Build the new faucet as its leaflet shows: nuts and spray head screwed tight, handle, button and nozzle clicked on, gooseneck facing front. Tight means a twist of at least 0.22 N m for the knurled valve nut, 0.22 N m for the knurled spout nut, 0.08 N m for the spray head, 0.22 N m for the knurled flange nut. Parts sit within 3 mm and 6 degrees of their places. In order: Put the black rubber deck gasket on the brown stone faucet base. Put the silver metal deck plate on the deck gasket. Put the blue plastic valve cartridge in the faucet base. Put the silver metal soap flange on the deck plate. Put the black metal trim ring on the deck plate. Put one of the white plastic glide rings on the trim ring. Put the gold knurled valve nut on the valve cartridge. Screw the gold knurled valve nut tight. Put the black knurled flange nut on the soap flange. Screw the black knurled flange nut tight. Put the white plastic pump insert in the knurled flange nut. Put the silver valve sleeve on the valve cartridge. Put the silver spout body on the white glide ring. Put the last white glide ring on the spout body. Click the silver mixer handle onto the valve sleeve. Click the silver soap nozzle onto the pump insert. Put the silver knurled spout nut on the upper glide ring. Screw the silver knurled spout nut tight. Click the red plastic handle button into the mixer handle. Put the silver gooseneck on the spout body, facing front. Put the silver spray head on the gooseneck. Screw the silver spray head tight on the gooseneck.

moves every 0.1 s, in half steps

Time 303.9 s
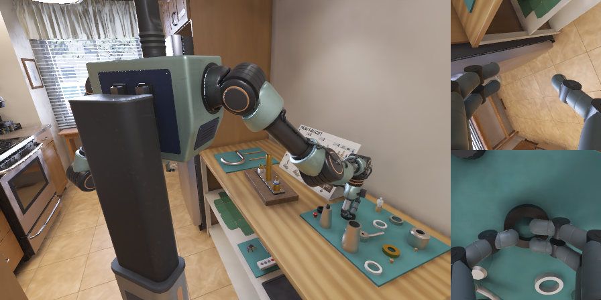C521 R626649443500600500575500566009t500484630i512511631m488510631e568568393 L423624533516572568478570432060t500539645i512462647m488462646e372583425

Rt500505500i500495500m500494500
Rt500505500i500495500
Rt500495499i500509499m500510499
Rt500485500i500517499m500516499
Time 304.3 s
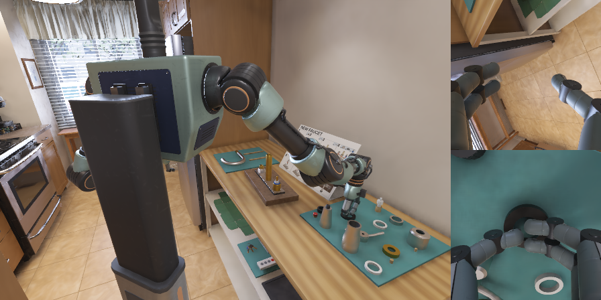C521 R626649443500600500575500566000t500489630i512506631m488505631e568568393 L423624533516572568478570432060t500539645i512462647m488462646e372583425

Rt500477502i500523503m500523502
Rt500480505i500522506m500523506
Rt500487504m500517505
hold
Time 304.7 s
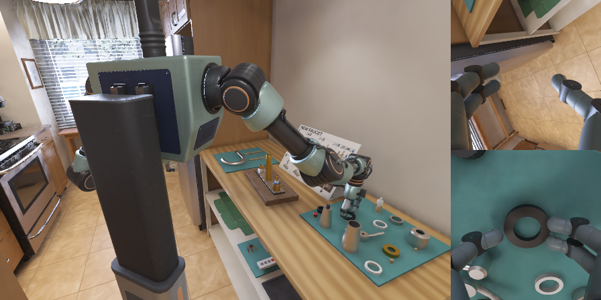C521 R626649443500600500575500566050t500465634i512532635m488532635e568568393 L423624533516572568478570432060t500539645i512462647m488462646e372583425

hold
hold
Rt500501499i500501500
R499500498t500499500
R499502498t500499500
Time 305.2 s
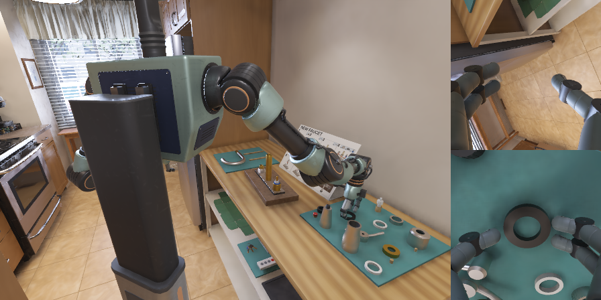C521 R626650443500600500575501566056t500463634i512536636m488536636e568568393 L423624533516572568478570432060t500539645i512462647m488462646e372583425

R500504500
R500506500
R497506499
R497506499
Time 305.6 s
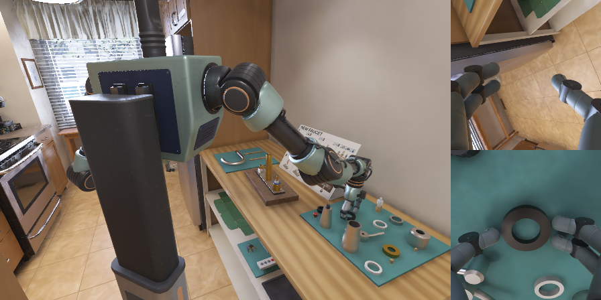C521 R626651443500600500575500566056t500462635i512536636m488536636e568568395 L423624533516572568478570432060t500539645i512462647m488462646e372583425

R497506499
R497504499
R497504499t500501500
hold
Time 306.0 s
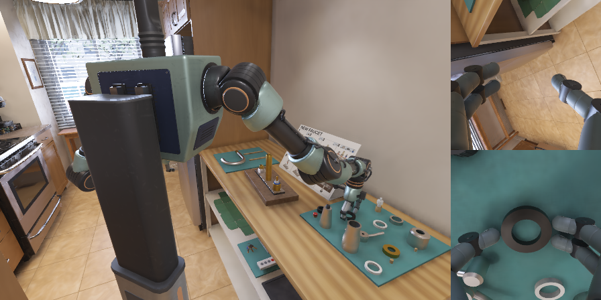C521 R626652443500600500575500566056t500463634i512536636m488536636e567568395 L423624533516572568478570432060t500539645i512462647m488462646e372583425

hold
R499498498
Rt500501501
hold
R497500499
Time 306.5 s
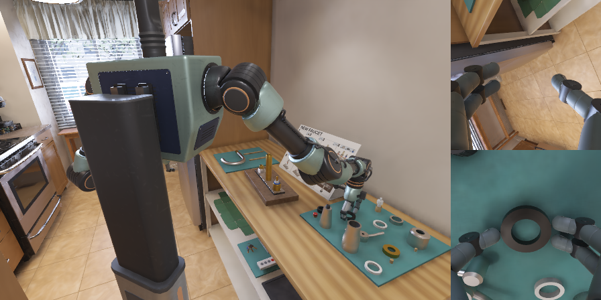C521 R626652443500600500575501566056t500463635i512536636m488536636e568568395 L423624533516572568478570432060t500539645i512462647m488462646e372583425

R497500499
hold
Rt500501499i500499500m500499500
R497504499t500503499i500497500m500497500
R497506499t500505498i500496499m500496499
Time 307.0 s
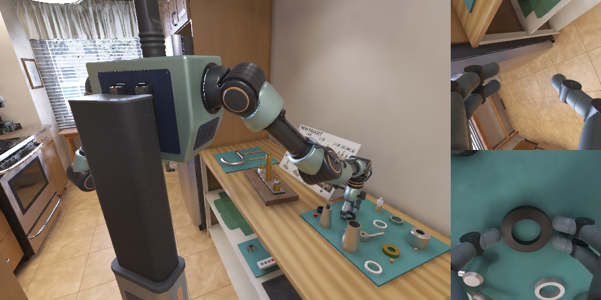C521 R626652443500600499575501566055t500464634i512536636m488536636e567568395 L423624533516572568478570432060t500539645i512462647m488462646e372583425

R497508499
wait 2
R495508498
Ri500498500
R495510498
